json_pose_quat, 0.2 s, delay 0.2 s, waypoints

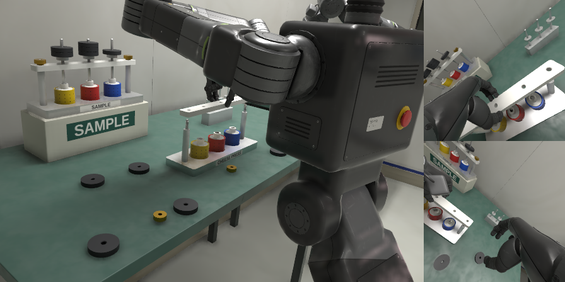R 393 -255 1132, 0 -1 -100, 94 33 0, 48, tips 15 15 125, 24 78 126, 6 79 125, -10 40 66, -22 40 59. L 401 -8 1026, -1 2 -100, -96 -26 0, 28, tips 15 -24 124, 24 -67 125, 6 -67 125, -10 -43 56, -22 -42 51. Base. Camera -389 634 1272, 74 -58 -35, -59 -80 9
{"right": {"position": [0.393, -0.255, 1.132], "rotation": [0.004, 0.578, 0.816, -0.001], "gripper": 0.048, "thumb": [0.015, 0.015, 0.125], "index": [0.024, 0.078, 0.126], "middle": [0.006, 0.079, 0.125], "ring": [-0.010, 0.040, 0.066], "little": [-0.022, 0.040, 0.059]}, "left": {"position": [0.401, -0.008, 1.026], "rotation": [0.004, -0.795, 0.606, 0.009], "gripper": 0.028, "thumb": [0.015, -0.024, 0.124], "index": [0.024, -0.067, 0.125], "middle": [0.006, -0.067, 0.125], "ring": [-0.010, -0.043, 0.056], "little": [-0.022, -0.042, 0.051]}, "base": [0.000, 0.000, 0.000]}

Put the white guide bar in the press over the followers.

{"right": {"position": [0.393, -0.256, 1.132], "gripper": 0.049, "index": [0.024, 0.079, 0.126], "ring": [-0.010, 0.040, 0.065], "little": [-0.021, 0.039, 0.059]}, "left": {"position": [0.401, -0.009, 1.020], "rotation": [0.005, -0.795, 0.606, 0.009], "gripper": 0.014, "thumb": [0.018, -0.053, 0.114], "index": [0.022, -0.052, 0.121], "middle": [0.006, -0.053, 0.120], "little": [-0.021, -0.040, 0.052]}, "base": [0.000, 0.000, -0.001]}
